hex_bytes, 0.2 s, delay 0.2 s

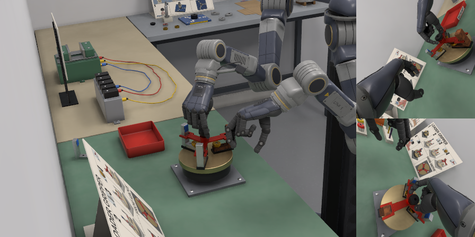R 23 667 1268, 0 100 0, -46 0 -89, 8, tips -3 31 124, 34 64 125, 6 44 70, -10 41 62, -21 41 56. L 125 630 1102, -27 94 -22, 95 22 -24, 46, tips 15 -16 124, 24 -77 125, 6 -77 125, -10 -40 66, -22 -39 60. Base. Camera 1673, -3 44 90, 100 8 0

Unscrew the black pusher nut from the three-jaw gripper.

800800800800800800D1F8308377FC7D97D07FB800800800800800800800800800800800800800800800858800800800800800800800800800800800800800800800800800800
